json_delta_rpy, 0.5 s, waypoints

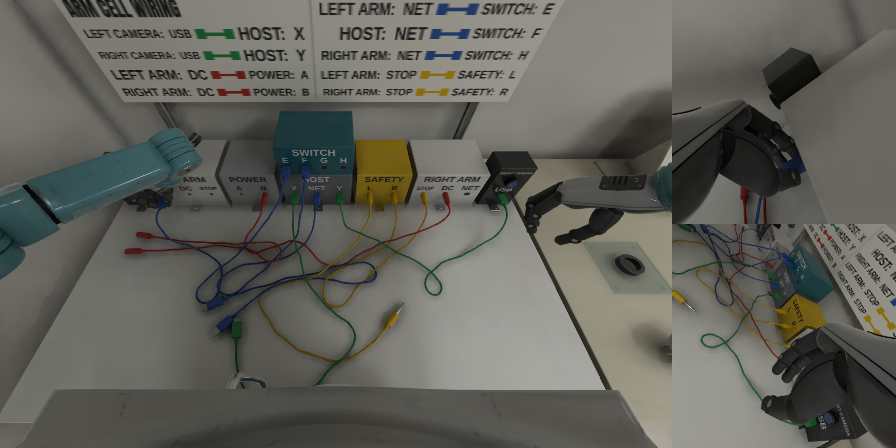R 369 -359 174, 0 0 -100, 64 77 0, 28, tips 16 25 124, 24 68 125, 7 69 125. L 533 424 57, 13 16 -98, 5 -99 -16, 10, tips 11 -31 124, 25 -54 126, 3 -57 126. Base. Head 0 55. Camera 124 0 547, 57 0 -82, 0 -100 0

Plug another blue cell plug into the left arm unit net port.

{"right": {"position": {"x": 0.7, "y": 0.2, "z": 0.1}, "thumb": {"thumb_x": 0.0, "thumb_y": 0.5, "thumb_z": -0.3}, "index": {"index_x": 0.0, "index_y": 0.1, "index_z": 0.0}, "middle": {"middle_x": 0.0, "middle_y": 0.1, "middle_z": 0.0}}, "left": {"position": {"x": 3.1, "y": 3.0, "z": -1.4}, "rotation": {"roll": -18.9, "pitch": -0.4, "yaw": 0.0}, "grip": 0.00, "thumb": {"thumb_x": 11.2, "thumb_y": -28.0, "thumb_z": -10.0}, "index": {"index_x": -4.0, "index_y": 13.9, "index_z": -6.0}, "middle": {"middle_x": 2.0, "middle_y": 14.2, "middle_z": -7.2}}, "base": {"forward": 0.1, "left": 0.0, "turn_left": 0.0}}
